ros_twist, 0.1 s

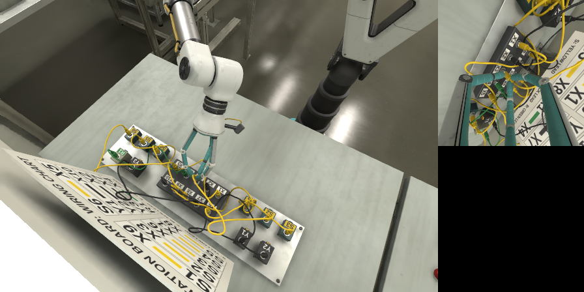R 618 -305 89, 64 2 -77, 77 -5 64, 14, tips 0 -22 199, 7 3 200, -9 3 200. Base. Camera 771 -139 688, -40 -22 -89, -46 89 -2

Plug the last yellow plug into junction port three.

twist: {linear: {x: 0.003, y: 0.003, z: 0.006}, angular: {x: -0.01, y: -0.13, z: 0.08}}
gripper: {position: 0.000}
thumb: {thumb_x: 0.000, thumb_y: 0.000, thumb_z: 0.000}
index: {index_x: 0.000, index_y: 0.000, index_z: 0.000}
middle: {middle_x: 0.000, middle_y: 0.000, middle_z: 0.000}
cmd_vel: {linear: {x: 0.000, y: 0.000}, angular: {z: 0.00}}
